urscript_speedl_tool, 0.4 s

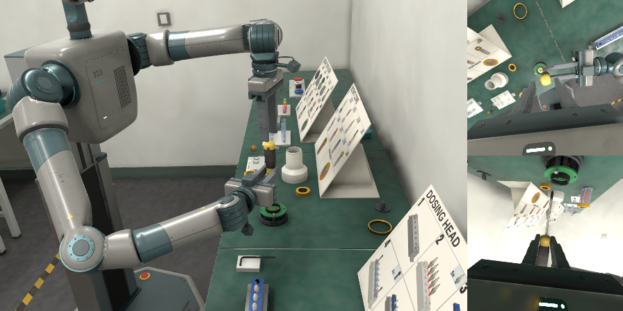R 57 588 1095, 45 6 89, -89 0 45, 26. L 58 472 1099, 0 100 0, -45 0 -89, 50. Base. Camera 780, -4 44 90, 100 9 0

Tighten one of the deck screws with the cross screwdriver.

speedl(in_tool([0.000, 0.001, 0.000, 0.00, 0.00, 0.00]), a=5) # right
rq_move(222) # right
speedl(in_tool([0.002, 0.002, 0.032, 0.00, 0.00, 0.00]), a=5) # left
rq_move(156) # left
set_base([0.000, 0.000, 0.000])
